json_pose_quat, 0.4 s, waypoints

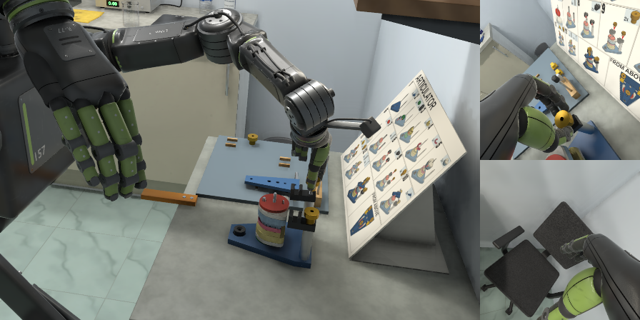R 357 -310 379, 0 0 -100, 86 -51 0, 96, tips 15 -12 123, 21 106 124, 4 106 125, -13 107 122, -28 104 102. L 571 134 133, 1 0 -100, -8 -100 0, 21, tips 15 -29 124, 24 -64 126, 6 -65 125, -10 -43 56, -22 -42 51. Base. Camera 583 -726 645, -16 85 -49, 97 22 7
{"right": {"position": [0.357, -0.310, 0.379], "rotation": [0.000, 0.868, 0.497, 0.000], "gripper": 0.096, "thumb": [0.015, -0.012, 0.123], "index": [0.021, 0.106, 0.124], "middle": [0.004, 0.106, 0.125], "ring": [-0.013, 0.107, 0.122], "little": [-0.028, 0.104, 0.102]}, "left": {"position": [0.571, 0.134, 0.133], "rotation": [0.002, -0.999, 0.041, -0.003], "gripper": 0.021, "thumb": [0.015, -0.029, 0.124], "index": [0.024, -0.064, 0.126], "middle": [0.006, -0.065, 0.125], "ring": [-0.010, -0.043, 0.056], "little": [-0.022, -0.042, 0.051]}, "base": [0.000, 0.000, 0.000]}

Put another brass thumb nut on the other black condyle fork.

{"right": {"rotation": [0.001, 0.868, 0.497, 0.000]}, "left": {"position": [0.570, 0.134, 0.126], "rotation": [0.001, -0.999, 0.042, -0.003], "gripper": 0.006, "thumb": [0.017, -0.043, 0.120], "index": [0.022, -0.055, 0.124], "middle": [0.006, -0.059, 0.123], "ring": [-0.011, -0.042, 0.056]}}
